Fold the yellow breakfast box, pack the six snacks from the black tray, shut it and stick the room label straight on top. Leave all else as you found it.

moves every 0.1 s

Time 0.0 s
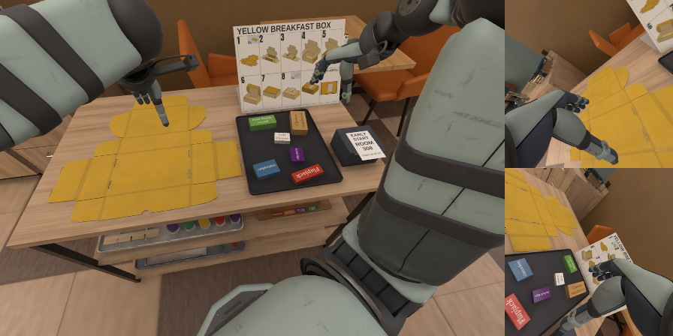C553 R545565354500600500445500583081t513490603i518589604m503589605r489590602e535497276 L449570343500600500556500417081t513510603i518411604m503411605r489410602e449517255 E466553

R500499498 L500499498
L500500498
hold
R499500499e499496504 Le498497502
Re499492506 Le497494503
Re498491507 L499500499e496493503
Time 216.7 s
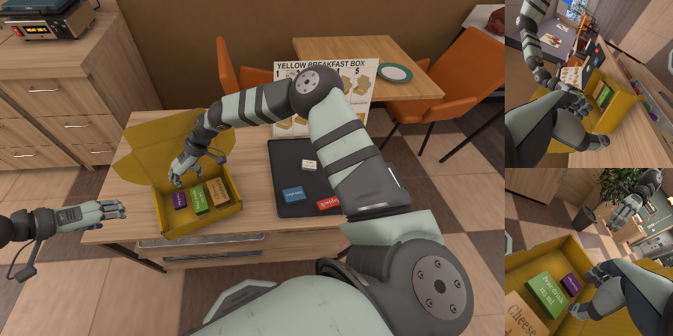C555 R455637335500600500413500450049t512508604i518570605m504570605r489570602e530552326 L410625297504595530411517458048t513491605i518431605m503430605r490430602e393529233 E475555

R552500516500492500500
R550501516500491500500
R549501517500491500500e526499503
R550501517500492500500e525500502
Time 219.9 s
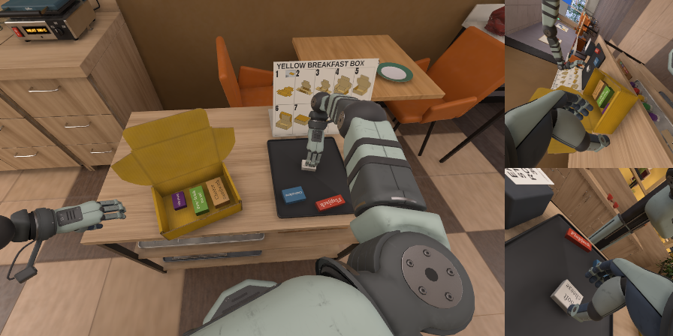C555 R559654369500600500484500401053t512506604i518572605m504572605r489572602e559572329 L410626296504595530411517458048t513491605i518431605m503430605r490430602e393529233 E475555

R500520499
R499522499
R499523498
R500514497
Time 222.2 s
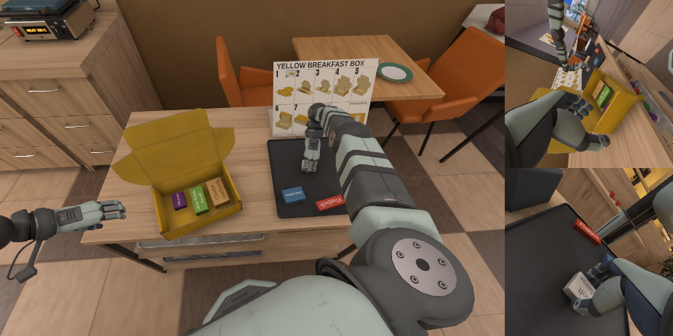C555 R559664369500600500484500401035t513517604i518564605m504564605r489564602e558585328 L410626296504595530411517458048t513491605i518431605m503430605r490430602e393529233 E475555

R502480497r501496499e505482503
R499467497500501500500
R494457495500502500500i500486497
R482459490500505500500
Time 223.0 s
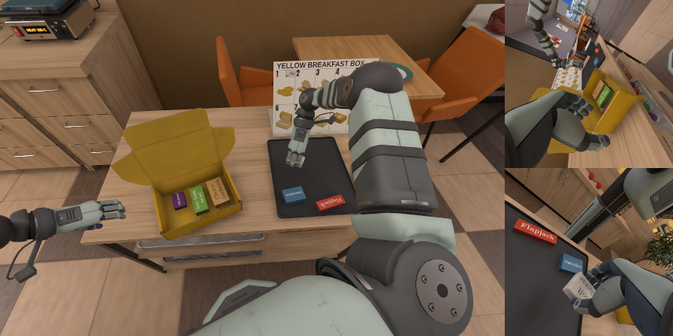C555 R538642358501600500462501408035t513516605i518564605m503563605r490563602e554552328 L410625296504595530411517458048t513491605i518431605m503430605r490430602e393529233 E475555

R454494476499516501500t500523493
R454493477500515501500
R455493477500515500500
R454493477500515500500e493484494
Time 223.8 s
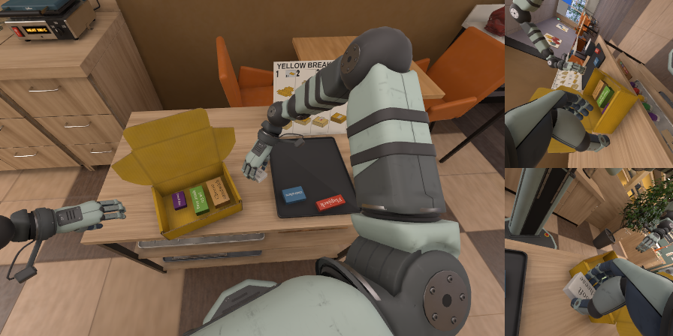C555 R506638342500600500431500428034t513516604i518564605m503563605r490563602e547537323 L410626297504595530411517458048t513491605i518431605m503430605r490430602e393529233 E475555

hold
hold
hold
hold
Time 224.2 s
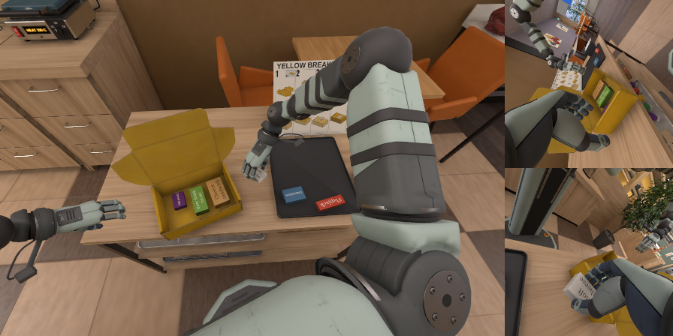C555 R506638342500600500431500428035t512516604i518563605m503563605r490563602e547537323 L410626296504595530411517458048t513491605i518431605m503430605r490430602e393529233 E475555

R501500501500501500500
hold
hold
R501499499
hold
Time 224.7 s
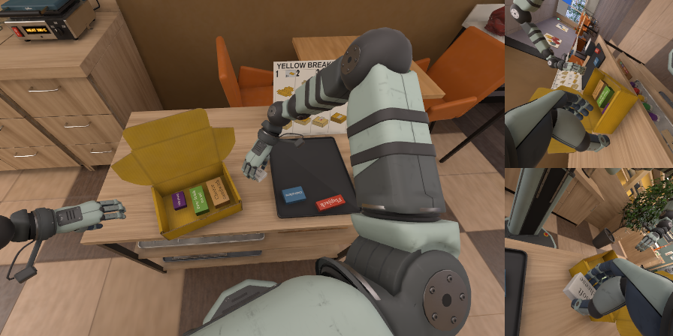C555 R506638342500600500430500428035t512516604i518563605m503563605r490563602e547538323 L410626296504595530411517458048t513491605i518431605m503430605r490430602e393529233 E475555

R497499497
R479499491500503500500
R459499484500507500500
R451498479500508500500
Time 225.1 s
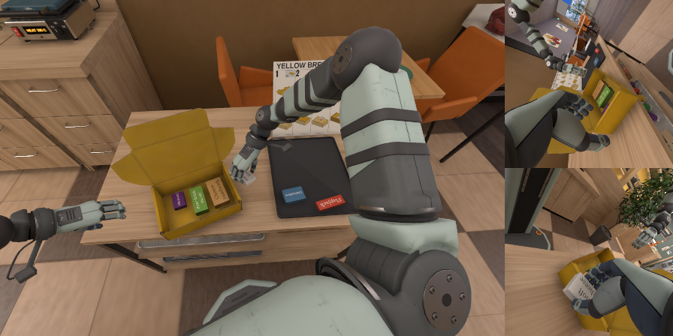C555 R494638338500600500426500433035t512516604i518563605m503563605r490563602e543537323 L410626296504595530411517458048t513491605i518431605m503430605r490430602e393529233 E475555

R452498477500508500500
R453499476500508500500
R453499476500508500500
R453499477500508501500
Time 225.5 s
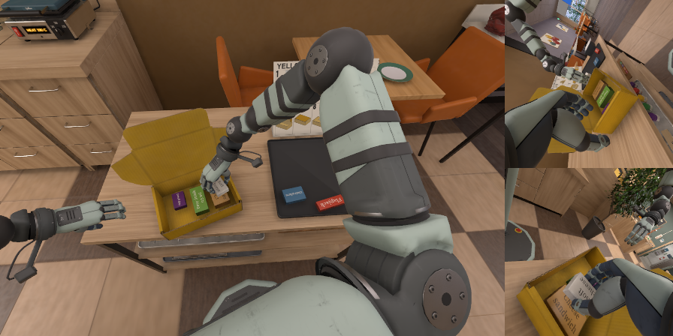C555 R473638328500600499418500443035t512516604i518563605m503563605r490563602e533537321 L410626296504595530411517458048t513491605i518431605m503430605r490430602e393529233 E475555

R453498478501508501500
R453499477501508500500
R454501476500509500500
R457504478500508501500
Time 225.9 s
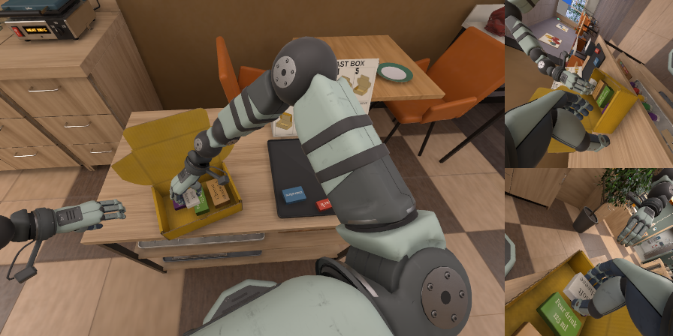C555 R453638318501600500411500454035t512516604i518563605m503563605r490563602e521538318 L410626296504595530411517458048t513491605i518431605m503430605r490430602e393529233 E475555

R461510481500507501500
R477523489
R492535496500502501500t502523494m500493499r499497500e488532506
R500542499e492537508
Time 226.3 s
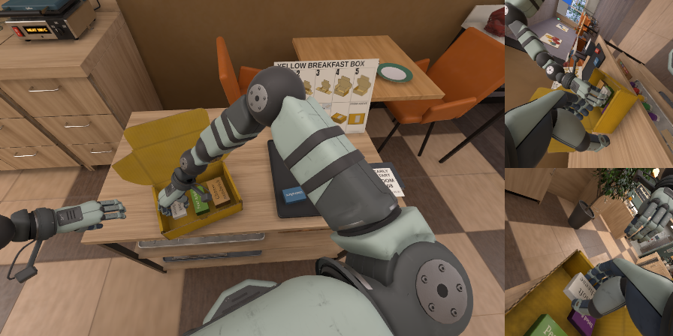C555 R444651314500600499409500459035t512516604i518563605m503563605r489563602e512548317 L410626297504595530411517458048t513491605i518431605m503430605r490430602e394529233 E475555

R501542499e492537505
R501533499
R501521500
R501510500
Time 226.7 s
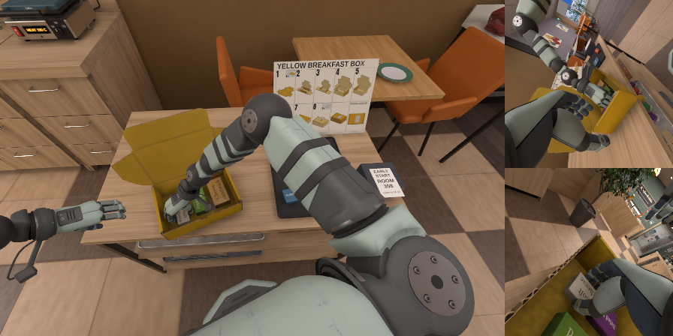C555 R443663314500600499409500459035t512516604i518563605m503563605r489563602e509560318 L410626296504595530411517458048t513491605i518431605m503430605r490430602e393529233 E475555

Rr501496499
hold
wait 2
Rt500518496i500490498m500495499r500497500
Rt500506499i500497500m500498500r500499500
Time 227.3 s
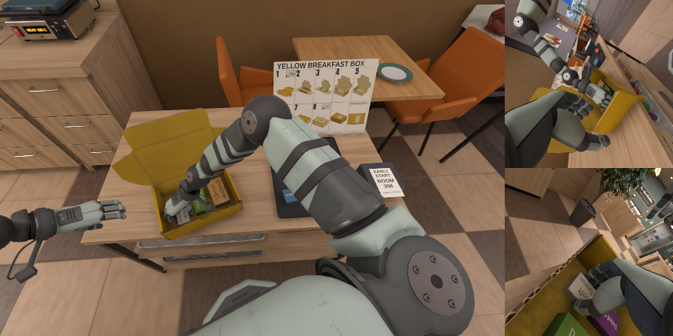C555 R443664314500600500409500459035t513516604i518563605m503563605r489563602e509561318 L410626297504595530411517458048t513491605i518431605m503430605r490430602e393529233 E475555

Rt500499500i500501500m500501500r500501500
hold
Ri500501500m500501500r500501500
Rt500499500i500501500m500501500r500501500
Rt500498500i500503500m500503500r500503500
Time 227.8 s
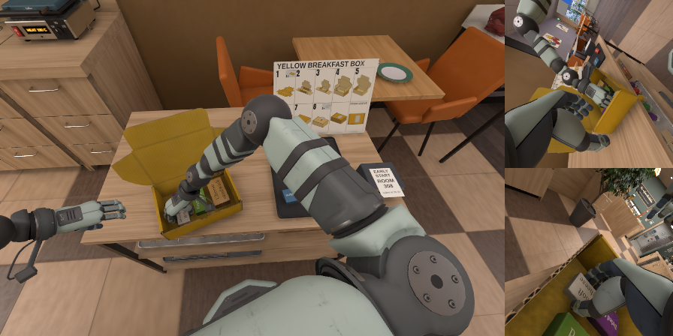C555 R443664314500600500409500459039t513513605i518565605m503565606r489564602e509561318 L410626297504595530411517458048t513491605i518431605m503430605r490430602e393529233 E475555

Rt500494500i500505500m500505500r500505500
Rt500496500i500504500m500504500
Ri500501500m500502500
R502496499
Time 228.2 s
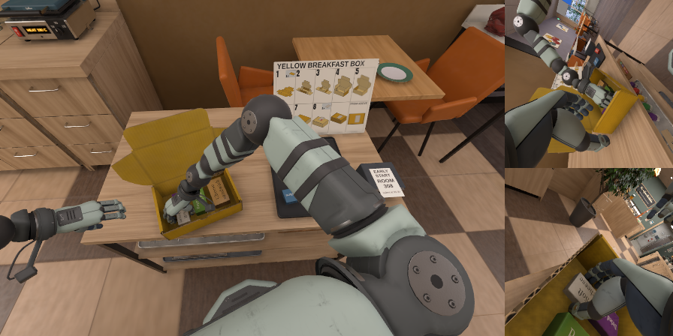C555 R443664314500600500409500459047t513509605i518569605m503569606r489569602e509561318 L410626297504595530411517458048t513491605i518431605m503430605r490430602e393529233 E475555

R504478498
R506459497t500501500
R507449498
R509450500500502500500
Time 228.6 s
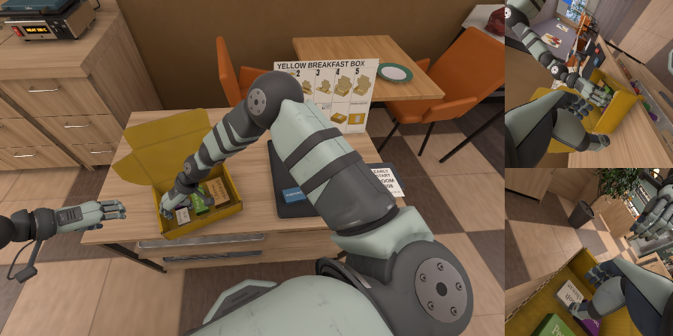C555 R445649314499600500409500459047t513510605i518569605m503569606r489569602e512547317 L410626296504595530411517458048t513491605i518431605m503430605r490430602e393529233 E475555

R521461504500507500500
R536475509500512500500
R546488512500515500500e538481506
R550497512499516500500
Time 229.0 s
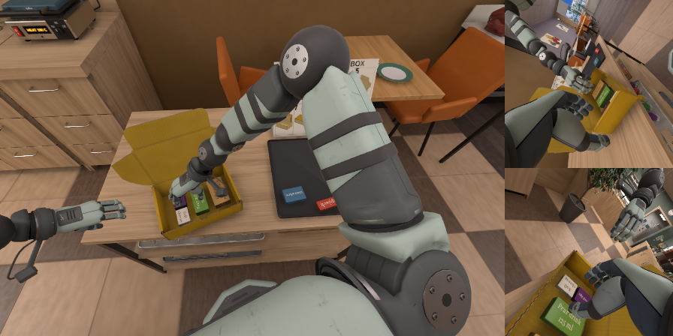C555 R458637317499600500403499474046t513510605i518569605m503569606r489569602e526534317 L410626297504595530411517458048t513491605i518431605m503430605r490430602e393529233 E475555

R552500512499517500500
R552500513500517499500
R551500513500517499500
R549500513500517500500
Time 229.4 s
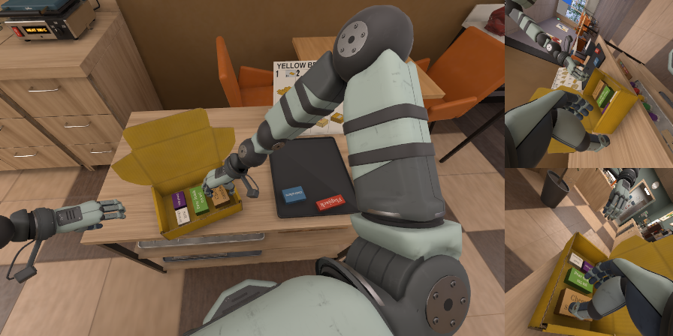C555 R481637323500600500400500500046t513510605i518569605m503569606r489569602e543530319 L410625297504595530411517458048t513491605i518431605m503430605r490430602e393529233 E475555

R550500513500517500500
R551500513500517500500
R548501511500517500500
R544502509500518499500
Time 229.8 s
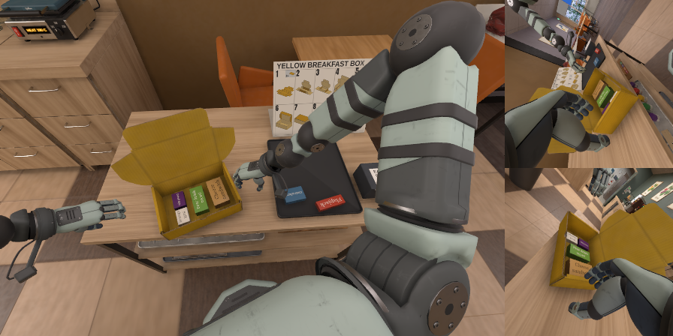C555 R502637328499600500403499526046t513510605i518569605m503569606r489569602e561529317 L410625297504595530411517458048t513491605i518431605m503430605r490430602e393529233 E475555

R537504507500518499500
R530506505500518500500
R525507504500518500500
R522507504500518499500
